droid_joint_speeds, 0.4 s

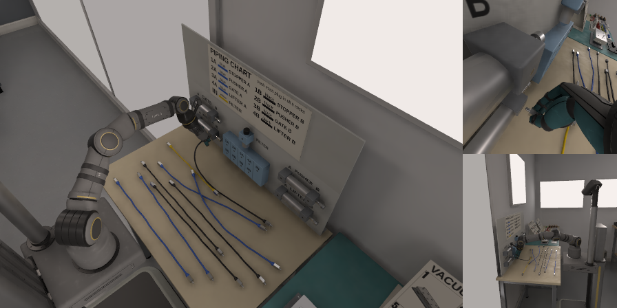R joints 135 -63 130 55 21 64 114, 632 158 89, 36 30 -88, -2 -94 -33, 8, tips 12 30 104, 16 50 105, 3 51 105. Torso joints 567. Base. Camera 106 -616 1058, 43 49 -75, 76 -65 1

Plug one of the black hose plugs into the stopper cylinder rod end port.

[0.15, -0.08, -0.03, -0.22, 0.27, 0.20, -0.09, 1.00, 0.000, 0.000, 0.000, 0.000, 0.000, 0.000, 0.000, 0.000, 0.000, 0.000, 0.000, 0.000, 0.000]
